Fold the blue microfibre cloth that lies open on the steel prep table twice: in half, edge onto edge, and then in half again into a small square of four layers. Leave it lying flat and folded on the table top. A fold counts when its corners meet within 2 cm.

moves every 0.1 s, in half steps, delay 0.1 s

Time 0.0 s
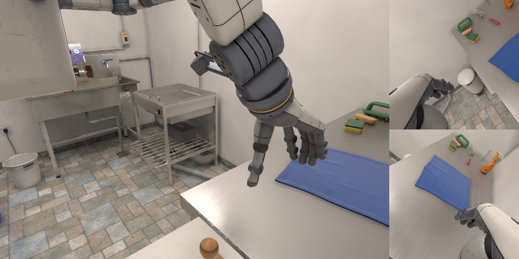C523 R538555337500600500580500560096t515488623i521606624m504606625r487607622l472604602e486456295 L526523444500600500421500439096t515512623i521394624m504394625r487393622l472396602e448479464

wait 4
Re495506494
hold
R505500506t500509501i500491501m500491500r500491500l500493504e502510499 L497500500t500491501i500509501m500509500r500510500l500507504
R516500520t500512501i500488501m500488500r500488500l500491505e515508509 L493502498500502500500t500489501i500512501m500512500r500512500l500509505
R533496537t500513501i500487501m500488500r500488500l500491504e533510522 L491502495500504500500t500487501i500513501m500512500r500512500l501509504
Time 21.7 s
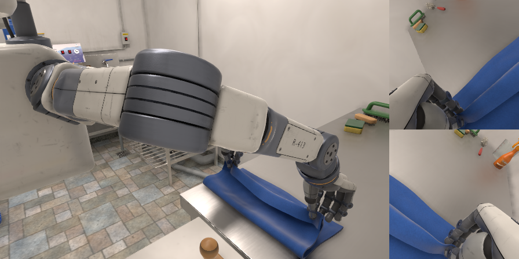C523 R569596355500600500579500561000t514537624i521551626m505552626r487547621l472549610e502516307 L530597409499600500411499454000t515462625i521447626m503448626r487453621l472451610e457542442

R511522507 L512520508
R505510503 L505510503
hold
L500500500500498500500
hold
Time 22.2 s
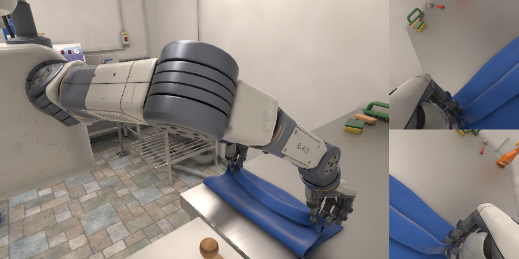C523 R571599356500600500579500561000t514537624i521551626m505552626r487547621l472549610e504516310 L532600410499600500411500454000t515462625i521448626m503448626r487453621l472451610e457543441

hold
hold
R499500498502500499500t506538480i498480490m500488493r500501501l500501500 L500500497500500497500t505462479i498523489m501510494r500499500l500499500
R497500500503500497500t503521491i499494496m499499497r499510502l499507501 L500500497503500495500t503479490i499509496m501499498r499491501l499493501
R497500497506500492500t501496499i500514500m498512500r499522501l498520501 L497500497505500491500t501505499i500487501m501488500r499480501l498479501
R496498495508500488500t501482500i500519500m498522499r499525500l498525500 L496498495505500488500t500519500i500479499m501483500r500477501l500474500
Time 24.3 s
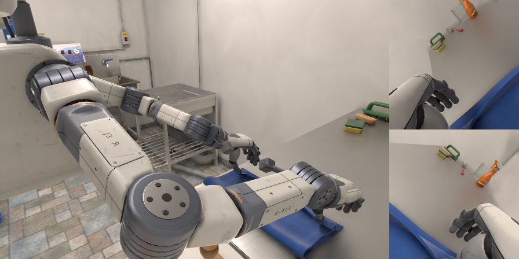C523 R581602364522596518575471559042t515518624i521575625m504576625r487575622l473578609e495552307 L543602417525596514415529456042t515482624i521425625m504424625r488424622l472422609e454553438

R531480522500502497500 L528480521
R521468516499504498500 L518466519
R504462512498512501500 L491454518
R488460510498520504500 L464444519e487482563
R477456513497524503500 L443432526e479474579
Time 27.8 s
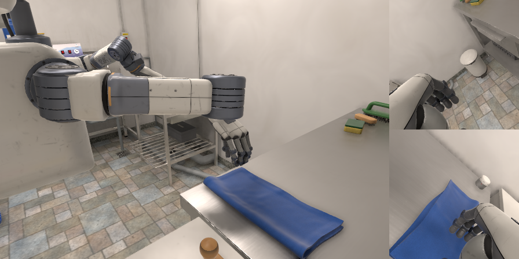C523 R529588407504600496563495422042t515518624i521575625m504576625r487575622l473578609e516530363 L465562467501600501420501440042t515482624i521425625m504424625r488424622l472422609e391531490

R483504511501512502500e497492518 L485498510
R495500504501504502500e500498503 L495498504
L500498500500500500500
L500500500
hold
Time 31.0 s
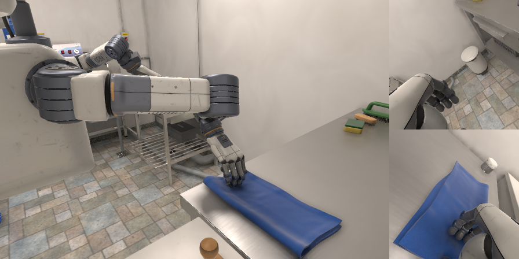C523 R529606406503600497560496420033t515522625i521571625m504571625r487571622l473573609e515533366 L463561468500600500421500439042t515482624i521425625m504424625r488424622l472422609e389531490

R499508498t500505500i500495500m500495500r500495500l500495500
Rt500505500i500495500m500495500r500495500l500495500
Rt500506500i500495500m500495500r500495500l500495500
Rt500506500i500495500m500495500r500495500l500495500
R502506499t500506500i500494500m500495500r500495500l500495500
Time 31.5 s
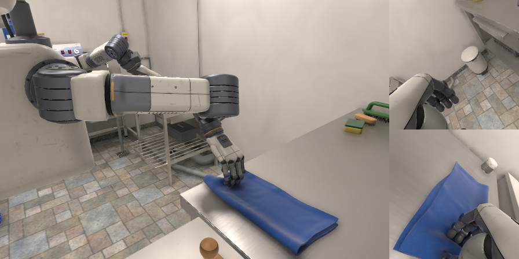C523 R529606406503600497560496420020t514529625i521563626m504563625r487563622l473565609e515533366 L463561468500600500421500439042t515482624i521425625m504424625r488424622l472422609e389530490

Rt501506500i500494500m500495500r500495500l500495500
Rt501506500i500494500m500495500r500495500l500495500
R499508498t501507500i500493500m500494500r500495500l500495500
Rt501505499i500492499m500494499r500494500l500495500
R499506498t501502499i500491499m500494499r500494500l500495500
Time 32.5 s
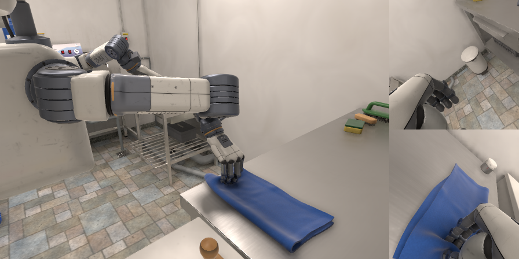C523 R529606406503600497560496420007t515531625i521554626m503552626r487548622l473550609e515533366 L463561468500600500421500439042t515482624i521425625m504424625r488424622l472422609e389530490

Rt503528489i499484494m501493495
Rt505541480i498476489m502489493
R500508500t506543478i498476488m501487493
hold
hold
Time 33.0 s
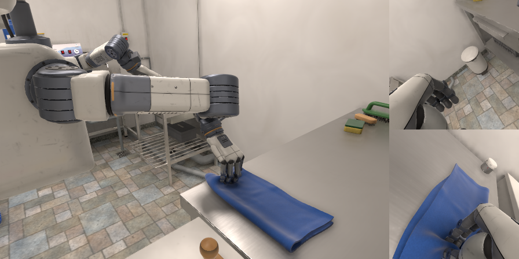C523 R529606406503600497560496420003t514535625i521552626m502552626r487547622l473549609e515533367 L463561468500600500421500439042t515482624i521425625m504424625r488424622l472422609e389530490

Ri498475488
Rt506542478m504487494
hold
Ri498474487m503486493
R499506498
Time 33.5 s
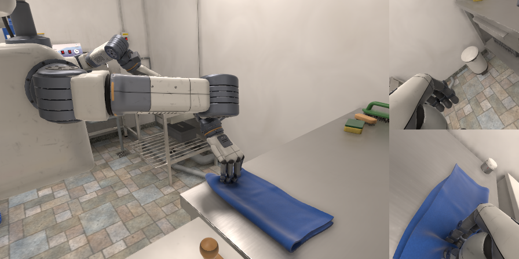C523 R529606406503600497560496420003t515535625i521552626m505552626r487547622l473549609e515533367 L463561468500600501421500439042t515482624i521425625m504424625r488424622l472422609e389530490

R500496497
R503482495
R506464492
R508450491
R508450491
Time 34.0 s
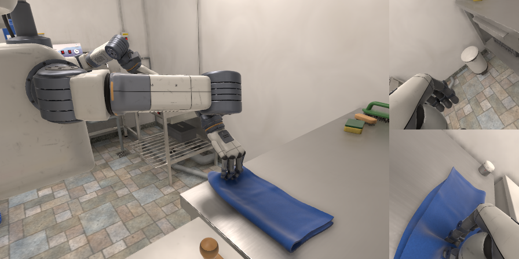C523 R530599404503600497560496420003t516535625i521552626m507552626r487547622l473549609e516529364 L463561468500600500421500439042t515482624i521425625m504424625r488424622l472422609e389531490

R506458492e505468488
R503476495e502474493
R502490499502500499500
hold
hold
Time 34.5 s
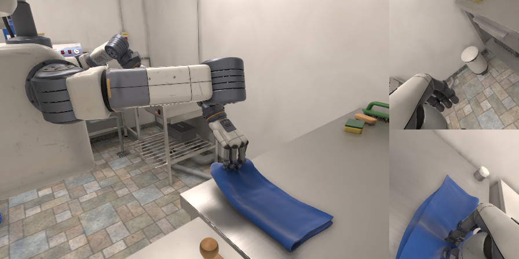C523 R531593403503600498560496420003t516535625i521552626m507552626r487547622l473549609e517524362 L463561468500600500421500439042t515482624i521425625m504424625r488424622l472422609e389531490

hold
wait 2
R507490489
R516478479501502502500
R526470466503502503500
R534466457503500503500
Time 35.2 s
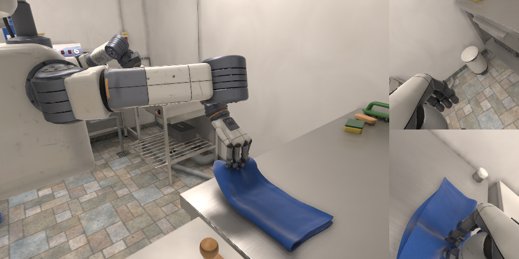C523 R534590399502600498559498420003t516535625i521552626m507552626r487547622l473549609e517522356 L463561468500600500421500439042t515482624i521425625m504424625r488424622l472422609e389531490

R542470447503502503500
R546478442
R546492439501502502500e497490443
R547502441e495494447
R547512441500502500500e495504453
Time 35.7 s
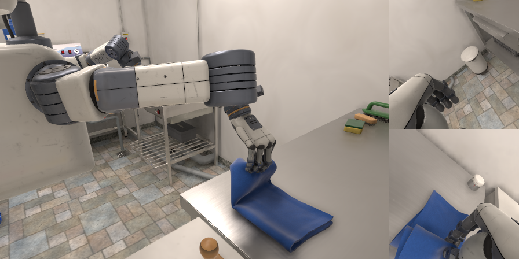C523 R546585383500600500558500419003t516535625i521552626m507552626r487547622l473549609e517519340 L463561468500600500421500439042t515482624i521425625m504424625r488424622l472422609e389531490

R546520442e494510458
R539530447e495512468
R535538454500502500500e495514475
R526540466e498516488
R520538474
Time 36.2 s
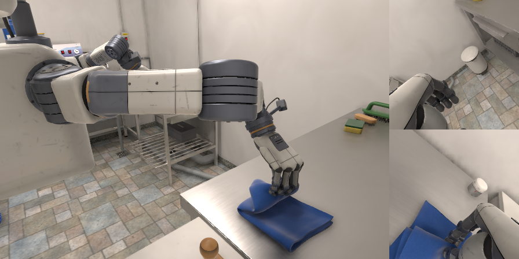C523 R556594370500600500557500418003t516535625i521552626m507552626r487547622l473549609e516523332 L463561468500600500421500439042t515482624i521425625m504424625r488424622l472422609e389530490

R515528483
R510518487
R506510492
hold
R500500500
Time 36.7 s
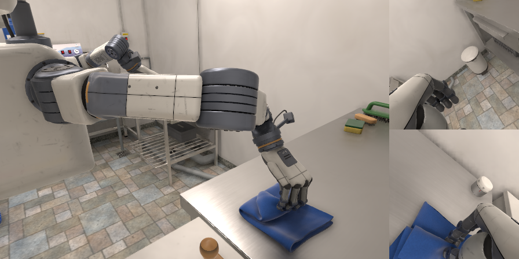C523 R558598367500600500557500418003t516535625i521552626m507552626r487547622l473549609e515524331 L463561468500600500421500439042t515482624i521425625m504424625r488424622l472422609e389530490

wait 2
R502500496
R506500492
R508500491
R505500493
R502500496
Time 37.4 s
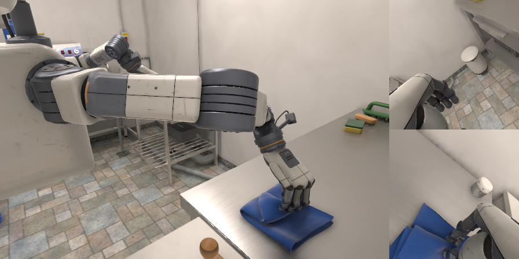C523 R559598365500600500557500418003t516535625i521552626m507552626r487547622l473549609e515524330 L463561468500600500421500439042t515482624i521425625m504424625r488424622l472422609e389530490

hold
hold
hold
R500500500499500498500t504538481i498479490m498488494r500502500l499502501
R498500501495500497500t501518493i499499499m498502498r499511501l497510501
R498500504491500495500t499492499i500515501m498516500r499522502l498521501
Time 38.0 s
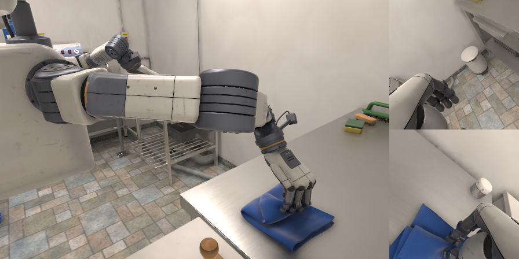C523 R559598365501600499557498418004t515535625i521554626m505553626r487550622l471552610e515525330 L463561468500600500421500439042t515482624i521425625m504424625r488424622l472422609e389530490

R497498505488500492500t499482500i500523499m499519499r500529501l500523500
R495496509486500489500t500478500i500522498m499517499r501519499
R492496512484500487500t500485500i500513498m499513499r501509498l501509499
R490498513484500487500t500496500i500504499m500506500l501506499
R489502514484500490500i500499500
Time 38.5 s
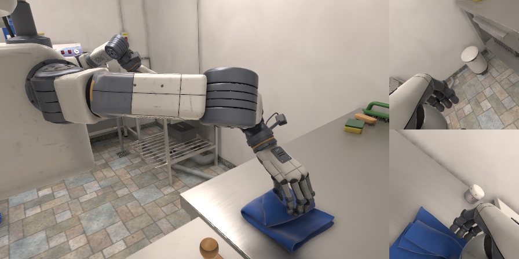C523 R558597367511598485556481419047t515515624i521578625m504577625r487577622l472577610e517526337 L463561468500600501421500439042t515482624i521425625m504424625r488424622l472422609e389530490

R492502512484500490500
R497504505487500490500e504502533
R505504491
R515502477
R523502465500502500500
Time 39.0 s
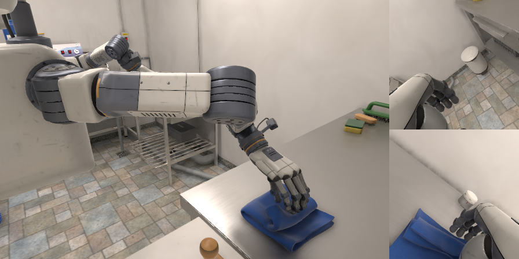C523 R558598366517596476555471422045t515516624i521577625m504577625r487577622l472579609e517526342 L463561468500600500421500439042t515482624i521425625m504424625r488424622l472422609e389531490

R530502460
R535500454
R538498451
R535498451
R533494455
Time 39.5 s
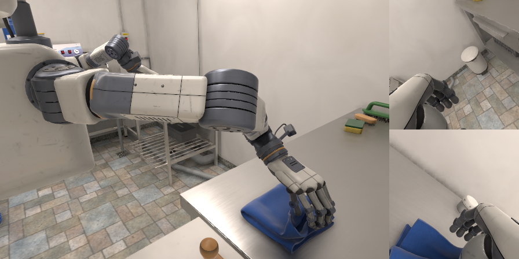C523 R567598353517596476554471421045t515517624i521577625m504577625r487577622l472579609e516526333 L463561468500600500421500439042t515482624i521425625m504424625r488424622l472422609e389531490

R526482466
R515472477e495482478
R490476490507500505500
R465486505514500511500
R446494513521500516500
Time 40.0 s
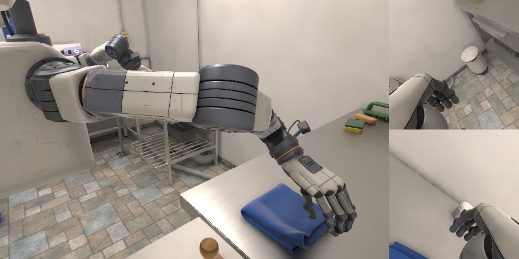C523 R567593349513597481555477420045t515517624i521577625m504577625r487577622l472579609e514523326 L463561468500600501421500439042t515482624i521425625m504424625r488424622l472422609e389530490

R439494517525500518500
R443504516524500517500
R452518514520500515500
R463536512
R475548507
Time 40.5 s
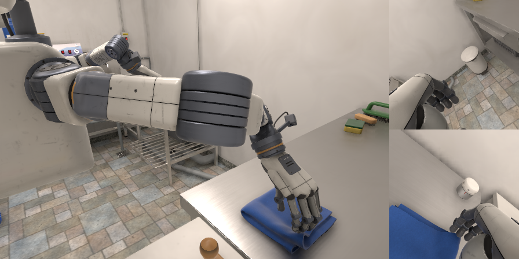C523 R553597354501600500557499418045t515517624i521577625m504577625r487577622l472579609e510523318 L463561468500600500421500439042t515482624i521425625m504424625r488424622l472422609e389530490

R485544504501500502500
R491532502
R496518501
R498502501
R500480500
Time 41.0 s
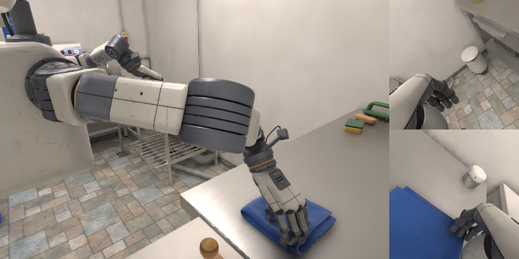C523 R551604354500600500557500418045t515517624i521577625m504577625r487577622l472579609e511526320 L463561468500600501421500439042t515482624i521425625m504424625r488424622l472422609e389530490

R500460500e495482491 Le498500501
R497438503
R492424509500498500500
R477424526500494500500
R463434543500492500500
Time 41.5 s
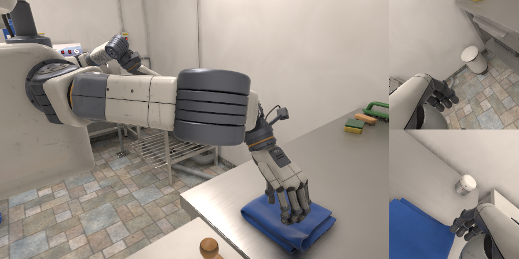C523 R548587357500600501558501419045t515517624i521577625m504577625r487577622l472579609e509521317 L463561468500600500421500439042t515482624i521425625m504424625r488424622l472422609e389530490

R453448556499488498500
R445456563499484498500e513474535
R444462564498482501500e515474544
R444462564500484503500e515476547
R442464565501484502500e511460555
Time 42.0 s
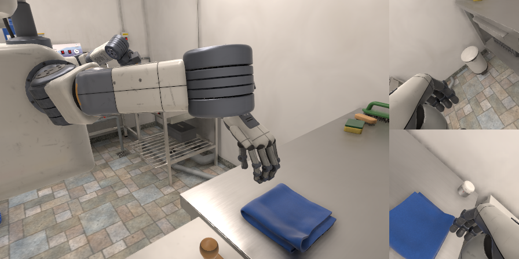C523 R534575374500600500569500428045t515517624i521577625m504577625r487577622l472579609e513515326 L463561468500600501421500439042t515482624i521425625m504424625r488424622l472422609e389530490

R444464564500484500500e507446562
R448466560500486500500e501444561
R453470554500488503500e494446556
R463474543500490503500e490452547
R471480534501492502500e488460539
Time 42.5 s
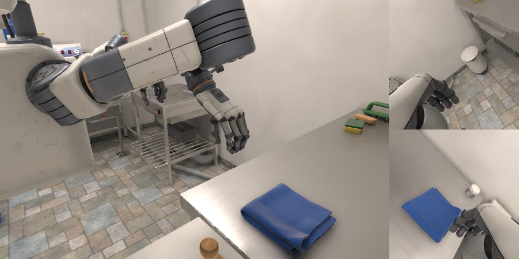C523 R521566390500600500577500437045t515517624i521577625m504577625r487577622l472579609e513501342 L463561468500600500421500439042t515482624i521425625m504424625r488424622l472422609e389530490

R482488520e492476519
R494496505500498500500
hold
hold
hold
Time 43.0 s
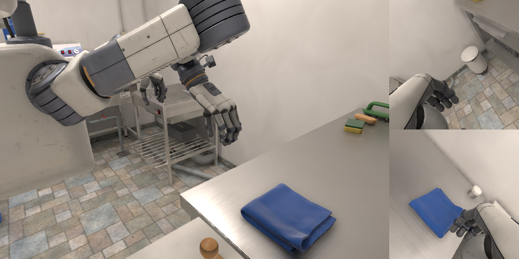C523 R519564392500600500579500438045t515517624i521577625m504577625r487577622l472579609e512497345 L463561468500600500421500439042t515482624i521425625m504424625r488424622l472422609e389530490

hold
hold
hold
hold
hold
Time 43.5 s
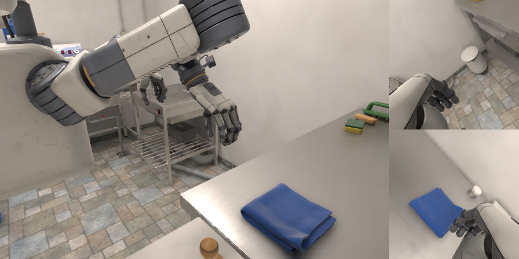C523 R519564392500600500579500438045t515517624i521577625m504577625r487577622l472579609e512498345 L463561468500600500421500439042t515482624i521425625m504424625r488424622l472422609e389530490

done
